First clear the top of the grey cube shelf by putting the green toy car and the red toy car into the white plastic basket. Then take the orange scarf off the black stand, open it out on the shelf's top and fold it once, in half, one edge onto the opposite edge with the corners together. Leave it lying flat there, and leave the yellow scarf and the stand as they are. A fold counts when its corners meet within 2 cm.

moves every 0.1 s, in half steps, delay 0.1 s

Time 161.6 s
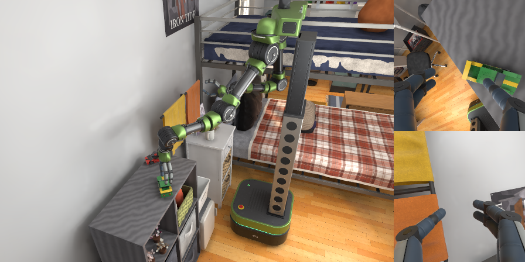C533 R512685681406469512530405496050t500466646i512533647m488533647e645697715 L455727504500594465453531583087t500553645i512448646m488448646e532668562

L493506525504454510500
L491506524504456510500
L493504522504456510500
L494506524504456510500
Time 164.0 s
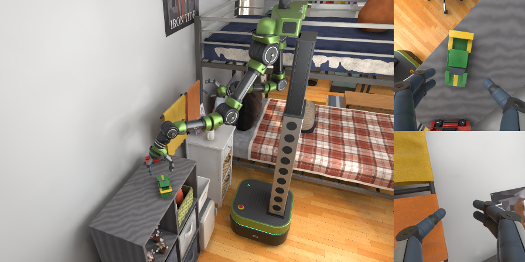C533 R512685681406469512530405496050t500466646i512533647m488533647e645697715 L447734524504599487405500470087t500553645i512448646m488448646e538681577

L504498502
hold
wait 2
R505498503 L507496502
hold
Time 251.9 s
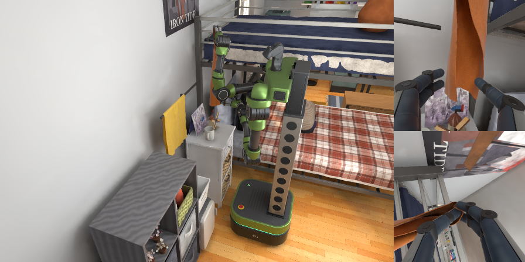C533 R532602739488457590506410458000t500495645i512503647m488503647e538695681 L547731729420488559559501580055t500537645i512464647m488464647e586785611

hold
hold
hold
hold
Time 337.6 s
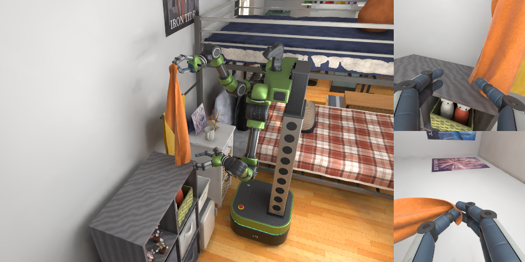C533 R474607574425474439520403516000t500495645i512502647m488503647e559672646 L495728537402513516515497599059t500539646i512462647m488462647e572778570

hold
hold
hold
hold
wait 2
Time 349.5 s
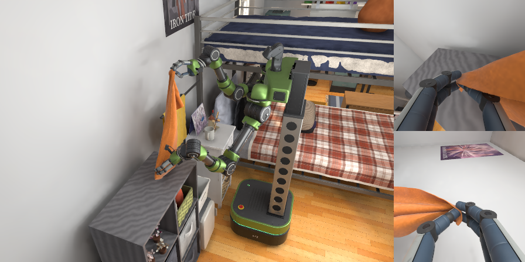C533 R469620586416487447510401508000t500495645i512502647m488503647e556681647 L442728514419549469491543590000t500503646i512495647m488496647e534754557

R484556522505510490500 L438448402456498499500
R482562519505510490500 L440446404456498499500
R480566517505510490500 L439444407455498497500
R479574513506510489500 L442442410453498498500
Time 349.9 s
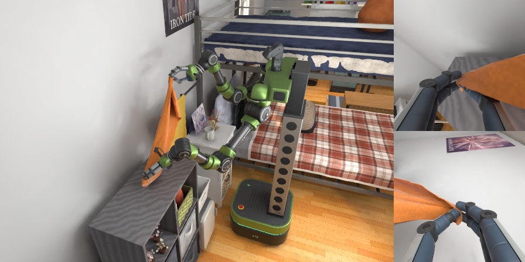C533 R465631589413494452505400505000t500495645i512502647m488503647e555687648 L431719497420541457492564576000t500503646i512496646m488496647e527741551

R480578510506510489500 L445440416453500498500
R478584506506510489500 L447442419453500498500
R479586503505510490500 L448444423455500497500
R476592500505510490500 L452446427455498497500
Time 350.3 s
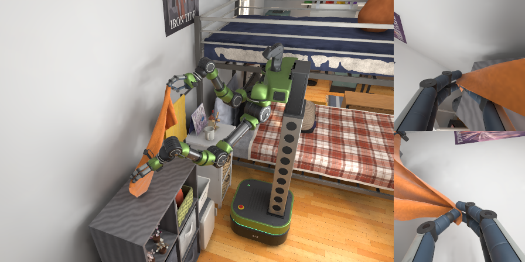C533 R461645590410501457498400501000t500496645i512502647m488503647e554694648 L420710482420529448493582557000t500503646i512496646m488496647e521728548

R476598497505510490500 L453448432453498498500
R475602493506510489500 L457450436453498498500
R475606490506510489500 L460452442455500497500
R475606487505508490500 L464454447455500497500
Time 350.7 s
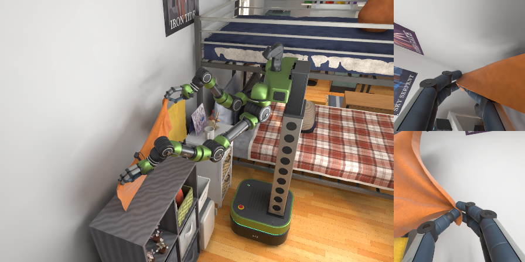C533 R456663589408508462492400498000t500496645i512502647m488503647e555701648 L412701470421516441494594533000t500503646i512496646m488496647e517716546

R475604487505508490500 L465456451456500496500
R478598487503508492500 L469460455458498497500
R481590490503508492500 L471462461462500499500
R485578492503506495500 L479470467467500499500
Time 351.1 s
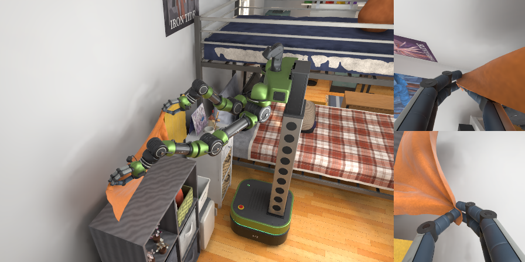C533 R451681587407514467487401496000t500496645i512502647m488503647e556706648 L406695462421503439496600509000t500503646i512496646m488496647e514706546

R489562494503504495500 L486474475475500498500
R495542497503504497500 L491480484483500499500
R499528498 L498484491487500501500
R500514500502502499500 L500490497
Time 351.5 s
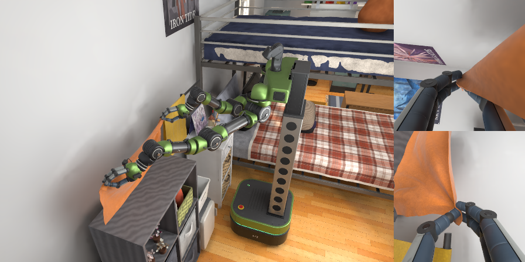C533 R449690586406516470484401495000t500496645i512502647m488502647e556709648 L403691458421496439497600497000t500503646i512496646m488496647e513698545

hold
hold
hold
R505498503
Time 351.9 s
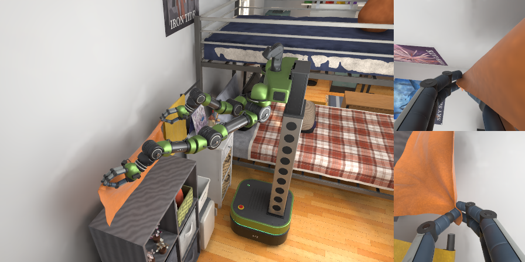C533 R449691586406517470484401494000t500496645i512502647m488502647e556708648 L402691457421494439497600495000t500503646i512496646m488496647e513697545

hold
hold
hold
hold
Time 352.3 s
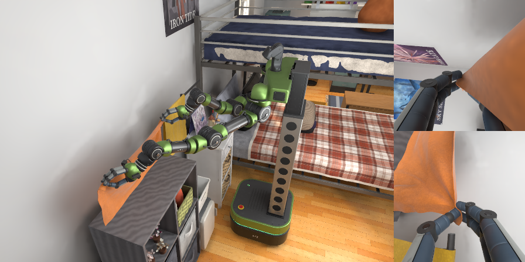C533 R449691586406517470484401494000t500496645i512502647m488502647e556709648 L403691457421494439497600495000t500503646i512496646m488496647e513697545

L510496505
hold
L510496505
hold
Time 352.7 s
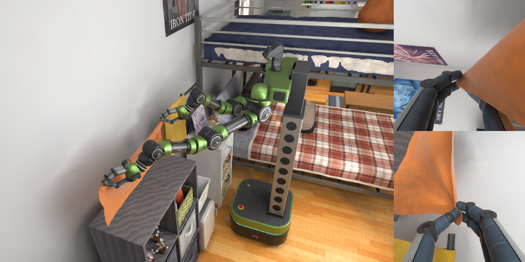C533 R449691586406517470484401494000t500496645i512502647m488502647e556709648 L403691458421495439497600495000t500503646i512496646m488496647e514698545

hold
hold
hold
hold
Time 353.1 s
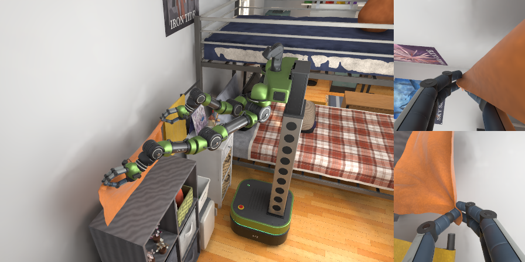C533 R449691586406517470484401494000t500496645i512502647m488502647e556709648 L403691458421495439497600495000t500503646i512496646m488496647e514698545

hold
hold
hold
hold
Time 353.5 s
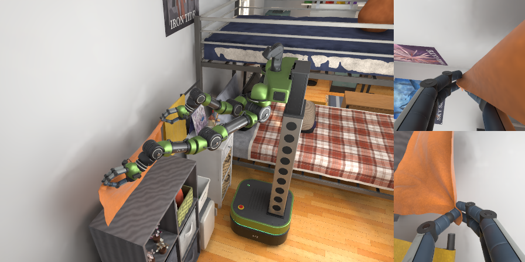C533 R449691586406517470484401494000t500496645i512502647m488502647e556709648 L403691458421495439497600495000t500503646i512496646m488496647e514698545

hold
hold
hold
hold
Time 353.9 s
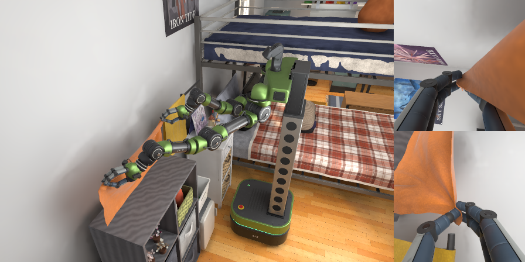C533 R449691586406517470484401494000t500496645i512502647m488502647e556709648 L403691458421495439497600495000t500503646i512496646m488496647e514698545

hold
hold
hold
hold
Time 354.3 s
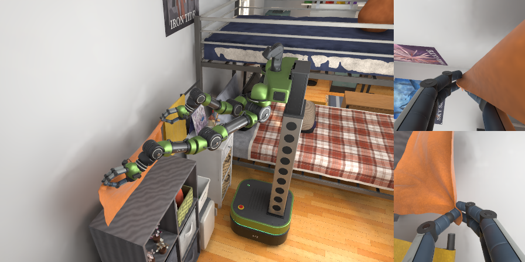C533 R449691586406517470484401494000t500496645i512502647m488502647e556709648 L403691458421495439497600495000t500503646i512496646m488496647e514698545

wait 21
R505504503 L508504506500500497500
R508514506500498500500 L509514508502500496500
R512528508500496500500 L514528509505500493500
R516540510499494498500 L518540508506500492500
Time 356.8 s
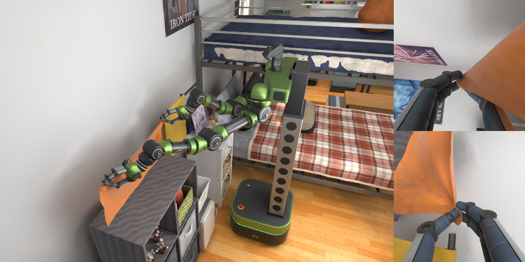C533 R449692586406517469484402494000t500496645i512502647m488502647e557711649 L404692458421496439498600496000t500503646i512496646m488496647e514700545

R525554507500494497500 L527554506511500488500
R532566504500494494500 L534564502512500484500
R543574497503492492500 L544570496515500481500
R550576491503492492500 L550574491515502481500t500468477
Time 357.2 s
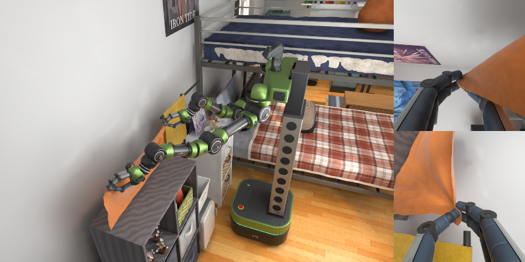C533 R453702587408520466482402494000t500496645i512502647m488502647e559722650 L407702459421506439506600502000t500503645i512496646m488496647e515707545

R556578485503490492500 L558576484514502482500
R562578483503490492500 L564576481511504485500
R565578480503488495500 L568576477511506488500
R568578477503488495500 L571576478509506489500
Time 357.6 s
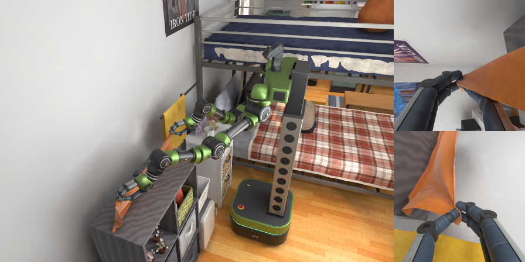C533 R462716584411525461477403490000t500496645i512502647m488502647e564733651 L417716456421519441516598510000t500503645i512496646m488496647e520715542

R570578476503486495500 L572576476508508491500
R571576478503486495500 L572576476506508492500
R571576478502486496500 L571574475506508492500
R570574476502486496500 L573572474505506493500
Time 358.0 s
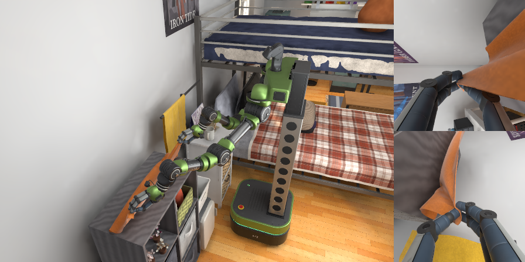C533 R474730580415528455475404487000t500496645i512502647m488502647e572744653 L428730451420526446522597514000t500503645i512496646m488496647e527725539

R570570476503486495500 L571566475505506493500
R568564475503484495500 L571564475505508493500
R568558475505484493500 L568556475505508496500
R567554476505482493500 L567552476505508496500
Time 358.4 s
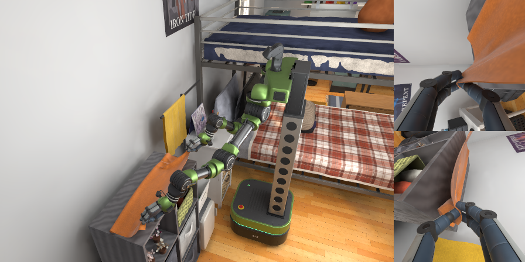C533 R485742575421532448474405483000t500496645i512502647m488503647e578752655 L440742447419531450527595516000t500503645i512496647m488496647e534731537

R567548476506480492500 L565548474503508497500
R565544477506480492500 L564542476502508496500
R561536478505482493500 L562538477500508497500
R557532480503482495500 L557532480502508499500
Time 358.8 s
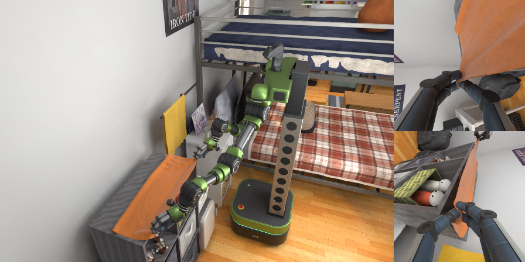C533 R497751570428537441472407477000t500496645i512502647m488503647e583756656 L451751442417533455530594516000t500503645i512496647m488496647e540735535

R549524483503484497500 L549522483502506499500
R539518487502486499500 L541514486502506499500
R529510491500490500500 L530508492
R520504496 L522504494
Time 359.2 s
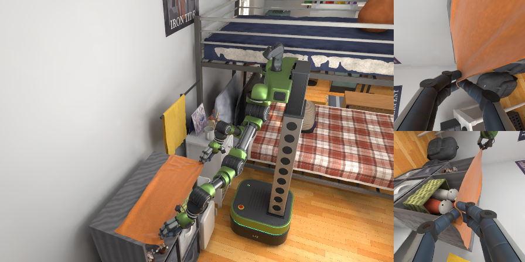C533 R504755567434539435472408473000t500496645i512502647m488503647e586759656 L458755439416535458531594515000t500503645i512496647m488496647e544736533

R513500497500496500500 L511502498500502500500
L507500499
hold
hold
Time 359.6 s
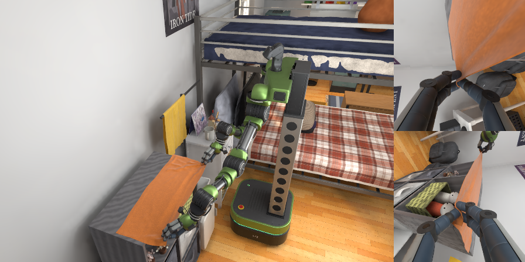C533 R506756566436539434473408472000t500496645i512502647m488503647e586759656 L460756438416535459531594515000t500503645i512496647m488496647e545736532

hold
R503498503
hold
L500496500
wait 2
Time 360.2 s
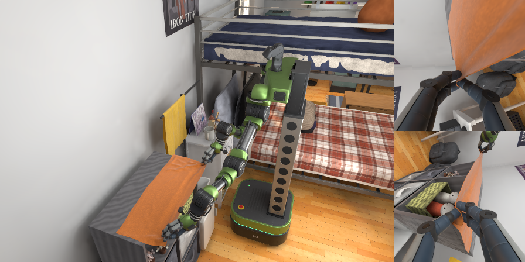C533 R506756566436539434473408472000t500496645i512502647m488503647e586759656 L460756438416535459531594515000t500503645i512496647m488496647e545735532

hold
hold
hold
hold
hold
hold
hold
L503496503
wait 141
R501492502499502498500 L501490502497500500500
R498482501499502496500 L500482503496500498500
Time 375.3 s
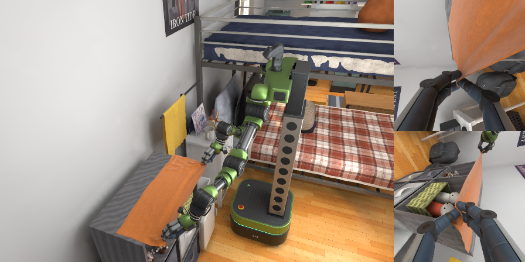C533 R506756566436539434472408472000t500496645i512502647m488503647e586759656 L460755438416535459531594515000t500503645i512496647m488496647e545735532

R493468504498504491500 L494468505490502495500
R487456506497506487500 L488456508488504492500
R480444510494510481500 L478442509481504487500
R471436512492514475500 L471434512477504483500
